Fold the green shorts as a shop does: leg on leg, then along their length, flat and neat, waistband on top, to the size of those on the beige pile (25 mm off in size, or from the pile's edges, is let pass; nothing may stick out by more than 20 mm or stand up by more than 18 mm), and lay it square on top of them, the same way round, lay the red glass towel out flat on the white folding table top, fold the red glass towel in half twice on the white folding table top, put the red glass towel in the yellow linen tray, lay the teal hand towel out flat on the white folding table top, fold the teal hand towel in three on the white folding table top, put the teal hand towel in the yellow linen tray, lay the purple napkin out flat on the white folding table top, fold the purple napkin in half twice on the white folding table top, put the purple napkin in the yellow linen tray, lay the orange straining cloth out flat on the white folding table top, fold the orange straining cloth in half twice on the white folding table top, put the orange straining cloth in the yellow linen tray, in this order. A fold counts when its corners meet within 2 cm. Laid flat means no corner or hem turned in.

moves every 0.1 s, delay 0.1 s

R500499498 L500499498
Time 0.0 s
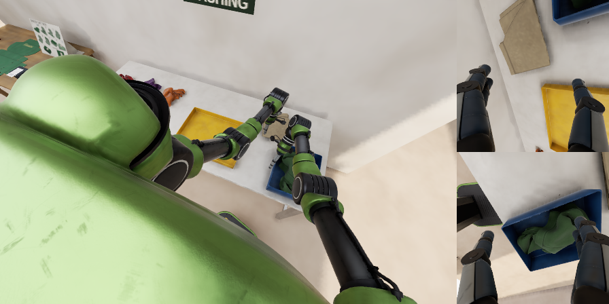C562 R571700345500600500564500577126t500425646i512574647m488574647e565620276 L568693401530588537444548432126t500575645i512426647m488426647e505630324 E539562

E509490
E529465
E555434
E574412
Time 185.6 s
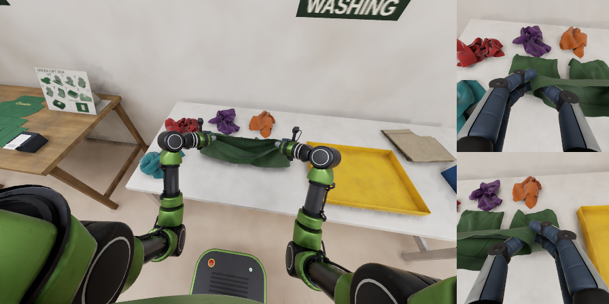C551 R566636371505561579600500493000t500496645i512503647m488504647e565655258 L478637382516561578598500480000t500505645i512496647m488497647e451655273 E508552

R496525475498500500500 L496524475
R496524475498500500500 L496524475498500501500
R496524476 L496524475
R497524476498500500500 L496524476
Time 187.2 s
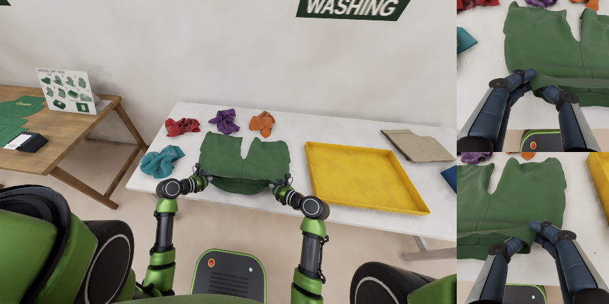C551 R561671338505567574600500494000t500496645i512503647m488504647e554654214 L474672349515567573598500480000t500505645i512496647m488497647e452654228 E508552

R497524474 L496522473
R497523474 L496522473
R496523474 L497521475
R496523474 L497518480
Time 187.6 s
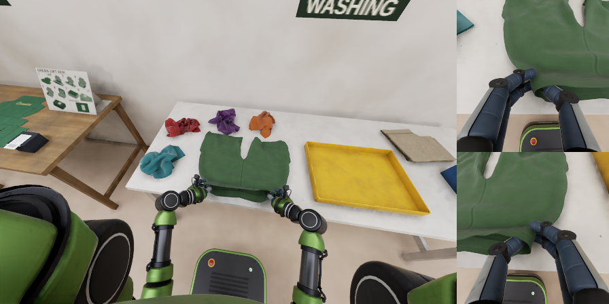C551 R560679329505567574600500493000t500496645i512503647m488504647e550651204 L473680340515567573598500480000t500505645i512496647m488497647e453651217 E508552

R496522475
R497515482 L499504495
hold
hold
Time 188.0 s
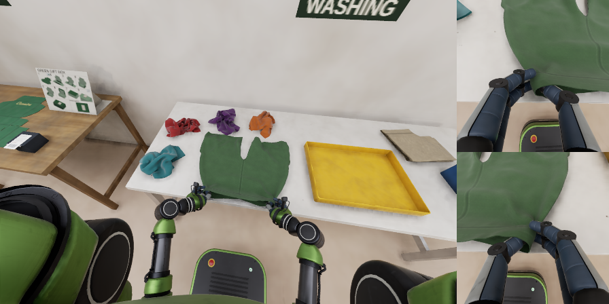C551 R559687321505567574600500494000t500496645i512503647m488504647e546647196 L472684335515567573598500480000t500505645i512496647m488497647e454648212 E508552

hold
hold
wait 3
R501500501
hold
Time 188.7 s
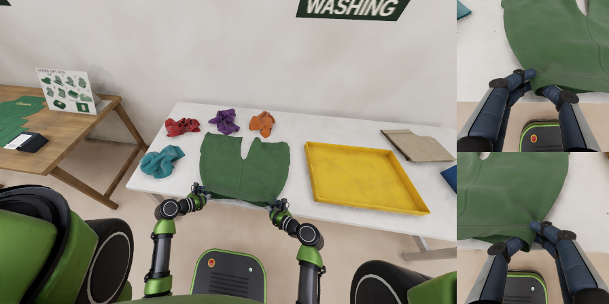C551 R559687320505567574600500494000t500496645i512503647m488504647e546647196 L472684335515567573598500480000t500505645i512496647m488497647e454648212 E508552

hold
hold
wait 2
R500499500499498498500 L500501499500502503500
R500499500498495495500 L500502499499505506500
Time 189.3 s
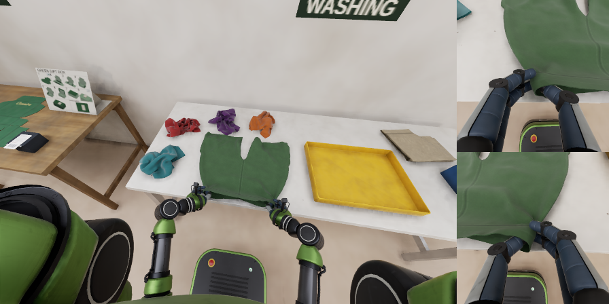C551 R559687320505567574600500494000t500496645i512503647m488504647e546647196 L472684335515567573598500480000t500505645i512496647m488497647e454648212 E508552

R500499500497492490500 L500503499499508510500
R500500500496489487500 L499504499499511513500
R500500501495487486500 L499504497499512515500
R501500501494487485500 L499504497499513516500
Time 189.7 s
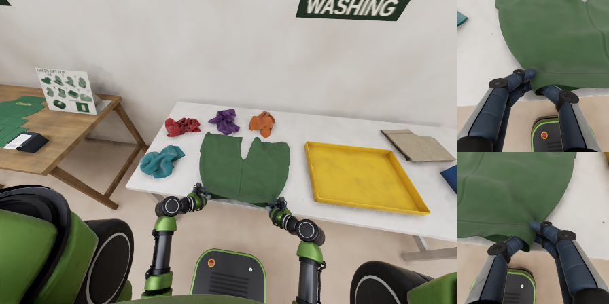C551 R559687320505569572599488504000t500496645i512503646m488504647e548648198 L472686334514569571595512470000t500505645i512496647m488497647e453649214 E508552

R501499501494487485500 L500503497499513517500
R500499500494487485500 L500504497499513517500
R500499500494487485500 L499503496499513516500
R500500500495487485500 L499503496499513516500
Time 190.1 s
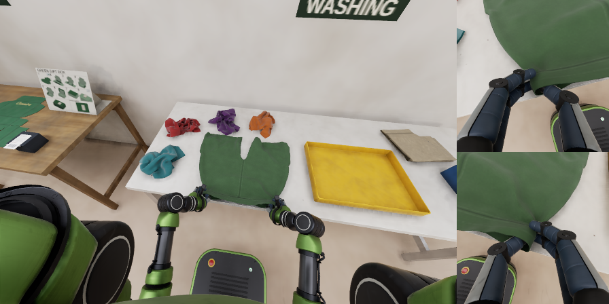C551 R559687321507572569593471521000t500496645i512503646m488504647e551650202 L472687333511573568584530455000t500505645i512496647m488497647e451651217 E508552

R500500499496486485500 L499503495499514515500
R500501498497485486500t500530479 L499503494500515515500
R500501497497484486500 L498503494501515514500
R500502496497484486500 L498503494502515514500
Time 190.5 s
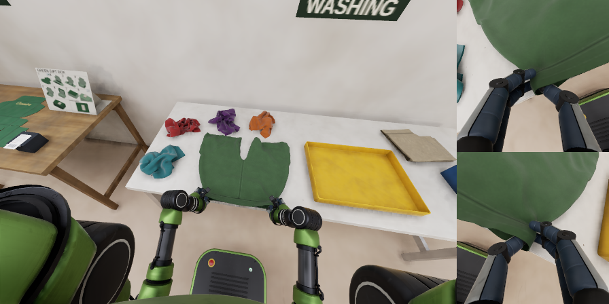C551 R559688320508574567582457538000t500497645i512502646m488504647e555652205 L471688331509575566569544442000t500505645i512497647m488497647e448652219 E508552

R500502494498485486500 L498503493502515514500
R500502492498485486500 L499503493502516514500
R500502491498485486500 L498502492502516514500
R500503490498484486500 L498502492501516514500
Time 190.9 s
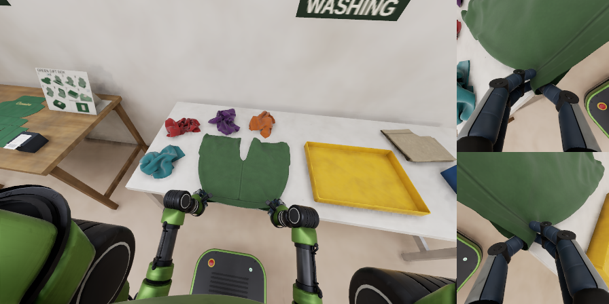C551 R559689318508574567565445553000t500497645i512502646m488503647e557652206 L471689329509574566548555432000t500505645i512497646m488497647e447652220 E508552

R500503490498484486500 L498502491501515514500
R500503489498485486500 L498502491502515513500
R500503491498488488500 L498501492502513511500
R500502492498490491500 L499501494501510509500
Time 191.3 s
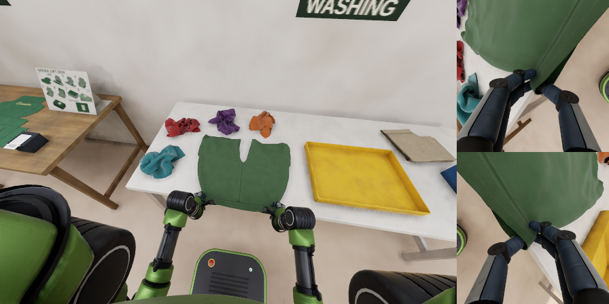C551 R559690315508574567544437564000t500497645i512502646m488503647e559651204 L470690327509574566525563426000t500505645i512497646m488497647e444651219 E508552

hold
L500500498500502503500
R500500499500499499500 L499500499
hold
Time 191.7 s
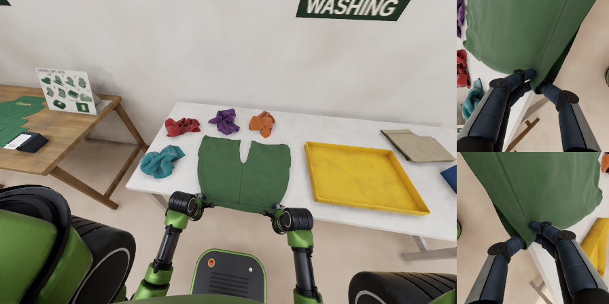C551 R559690314508574566535436568000t500497645i512502646m488503647e560651204 L470690326508575566516564425000t500505645i512497646m488497647e443651219 E508552

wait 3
Ri500477486 L500500500
Rt500521486i500485490m500482489 Lt500478485i500516490m500517489
Rt500501496i500503497m500500496 Lt500498496i500498497m500499497
Rt500484500i500516500m500515499 Lt500514500i500484500m500484500
Rt500480502i500519501m500518500 Lt500518501i500482501m500482500
Rt500479503i500519502m500519501 Lt500520502i500482501m500481501
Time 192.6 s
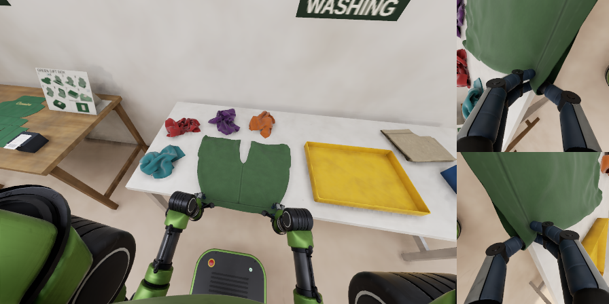C551 R559690314508574567535435568000t500495643i512506645m488506645e560651203 L470691326508575566516564425000t500507643i512493645m488494645e443651219 E508552

Rt500490502i500510501m500510501 Lt500510501i500491501m500490501
Rt500497500i500502500m500502500 Lt500502500i500498500m500497500
Lm500501500
Rt500501500 Lt500498500
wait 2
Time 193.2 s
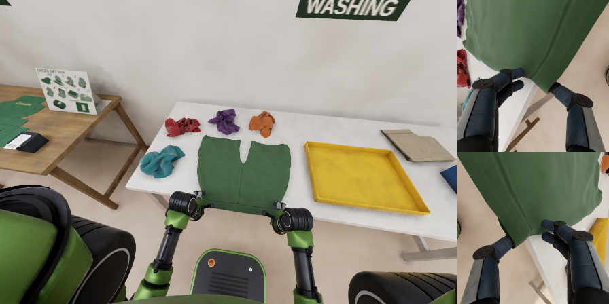C551 R559690314508574567535435568026t500478646i512521647m488521646e560651203 L470690326508575566516564425026t500522645i512479646m488479646e443651219 E508552

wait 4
L501501501
hold
hold
hold
R499500497 L500499497
R499500494 L499499494
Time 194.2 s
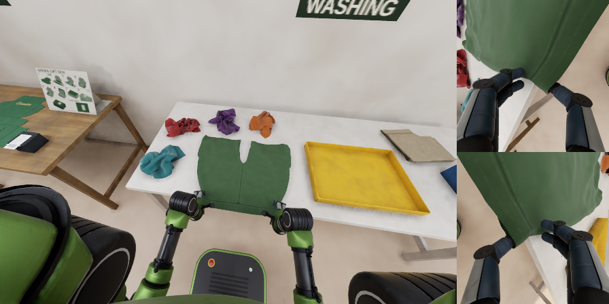C551 R559690314508574567535435568026t500478646i512521647m488521646e560651203 L470691326508575566516564425026t500522645i512479646m488479646e443651219 E508552

R498500490 L499499489
R498499487 L498499486
R497499485 L498499484
R497500484 L498500483
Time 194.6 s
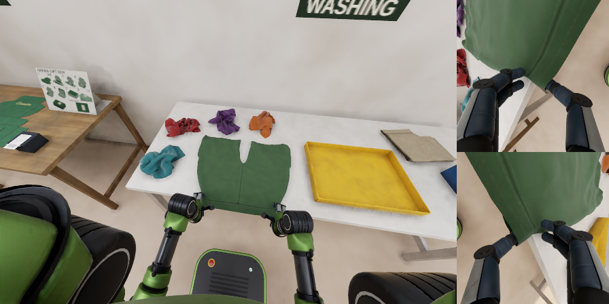C551 R558690311508574567535435568026t500478646i512521647m488521646e560650200 L470691323508575566516564425026t500522645i512479646m488479646e442650216 E508552

R497500484 L498500483
R498500484 L497500484
R498499487 L498499487
R499500489 L498499489
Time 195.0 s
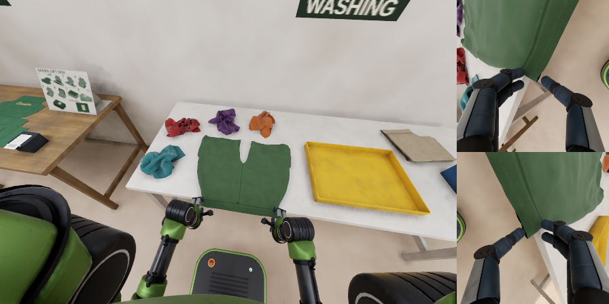C551 R557690305508574567535435568026t500478646i512521647m488521646e561647195 L469691317508575566516564425026t500522645i512479646m488479646e439647211 E508552

R499500494
hold
hold
hold
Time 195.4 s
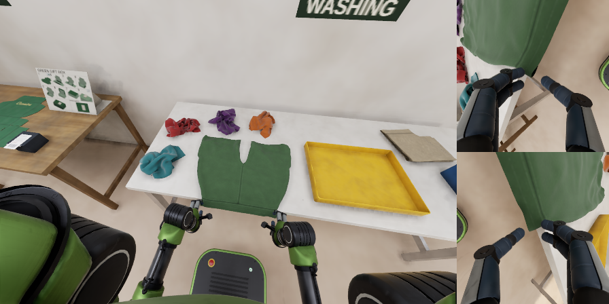C551 R557690303508574567535435568026t500478646i512521647m488521646e562645192 L469690315508575566516564425026t500522645i512479646m488479646e438646208 E508552

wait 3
R500499500500501500500 L500499500
R500494500501503502500 L500494500500498498500
R500488500502506505500 L500487500500495495500
R500479500503510509500 L500479500501491491500
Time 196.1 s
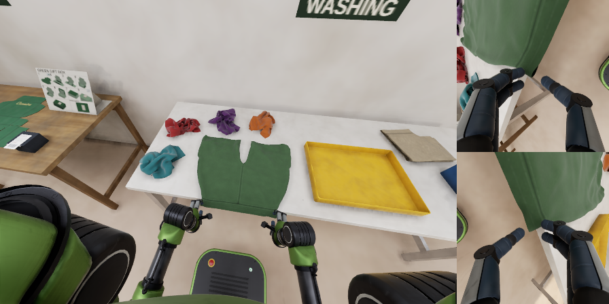C551 R557690303509574567536435567026t500478646i512521647m488521646e562645192 L469690315508575566517564425026t500522645i512479646m488479646e439646208 E508552

R501473501504513511500 L500473501501488488500
R501471502504515513500 L500472502500486486500
R502473504503515513500 L500473504499485486500
R504475509501515513500 L500475509497484487500
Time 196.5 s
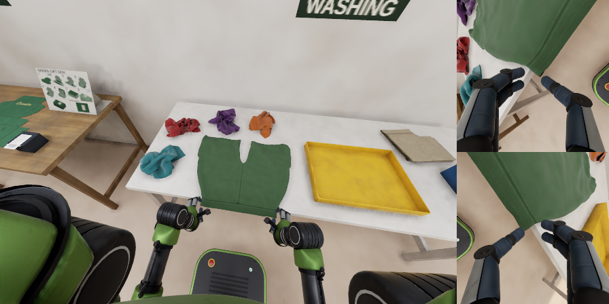C551 R557681303509572568553438558026t500478646i512521647m488521646e558645191 L469682315509573568535562429026t500522645i512479646m488479646e442645206 E508552

R506476515500516514500 L501475515496484487500
R509476522499516514500 L501476522495484487500
R512477528498516514500 L501476527495484487500
R515478533498516513500 L501478531495484487500
